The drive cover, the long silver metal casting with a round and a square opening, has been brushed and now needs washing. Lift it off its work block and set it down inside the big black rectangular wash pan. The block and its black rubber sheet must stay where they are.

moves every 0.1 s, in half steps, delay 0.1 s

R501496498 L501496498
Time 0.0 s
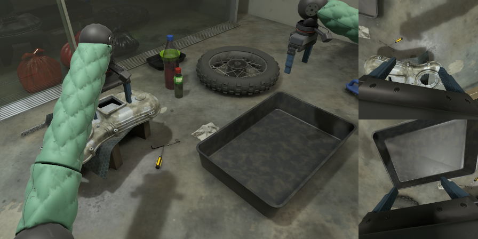C539 R604625481498600500426498433110e711606423 L445625418500600500427500432110e437618302

R497496498
R491496499e491500506
R481496500e485494512 L498498499
R471496501e480492516
R457498501502498501500e469494523
R447498502e461492527
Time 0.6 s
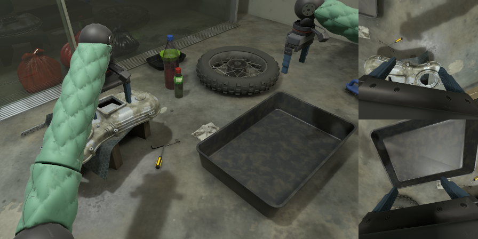C539 R600625481497600500426498433110e709604425 L445624418499600500427499432110e437618302

R435498501e446502532
R426496500e438508534
R415498500502498501500e427512536
R411498502e424502537
R400498500502498504500e418508536
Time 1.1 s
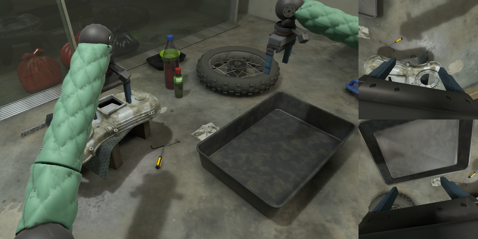C539 R580626481497600501427499432110e692603435 L445625418499600500427499432110e437618302

R400498500e416502534
R396500500502498501500e407508534
R396498500502498501500e403514529
R395500497e405504527
R394500499503498502500e408494525
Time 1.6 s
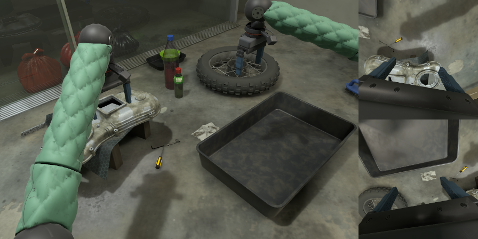C539 R557627482496600502428498431110e674604442 L445625418499600500427499432110e437618302

R394500499503498502500e402502520
R391502497e396514514
R391504497501498503500
R396502495503498502500
R394502494503498502500
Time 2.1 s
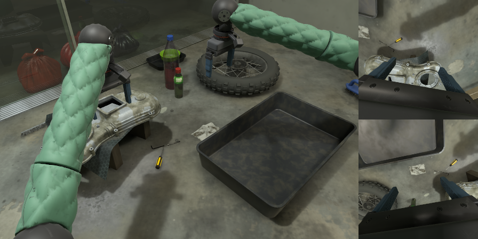C539 R529628481495600503429498430110e649604447 L445625418500600500427499432110e437618302

R393504496503498502500
R395506497
R394504494503498502500
R396504493503496502500
R397506494e400496486
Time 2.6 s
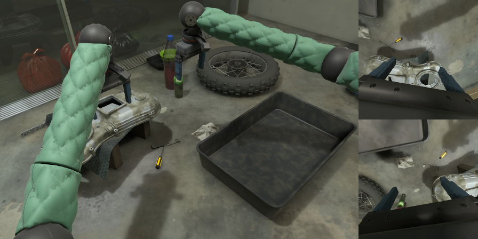C539 R499630480494600504430499428110e618605446 L445625418499600500427499432110e437618302

R394508492501498503500
R395508490502498504500
R393510489
R395512490503498502500
R399512490
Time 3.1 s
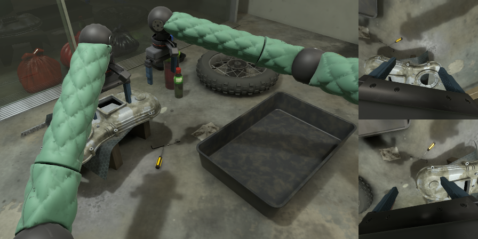C539 R475633478492600505432498427110e597603442 L445625418499600500427499432110e437618302

R398510485503498502500
R402512483e399486457
R406514483503498502500e399484454
R413512485e404484450
R415514481
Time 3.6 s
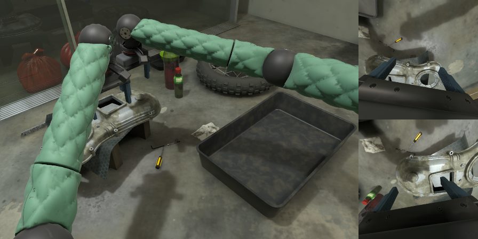C539 R449637475491599506433499426110e573599433 L445625418500600500427500432110e437618302

R426514486502498504500
R438512486
R451512488
R456510486
R469506490
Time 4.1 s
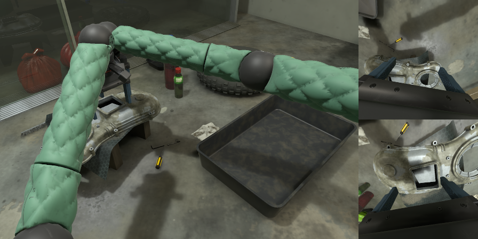C539 R431641471490599507434498425110e553595421 L445625418500600500427500432110e437618302

R482502495
R492498497
R498498499
hold
hold
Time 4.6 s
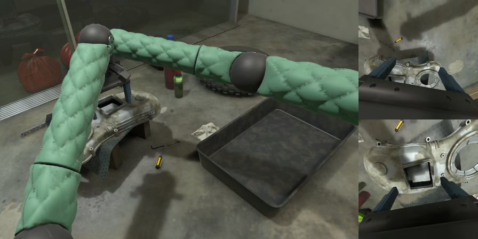C539 R426642470490599507434498425110e548593416 L445625418500600500427500432110e437618302

hold
hold
hold
R504492498
hold
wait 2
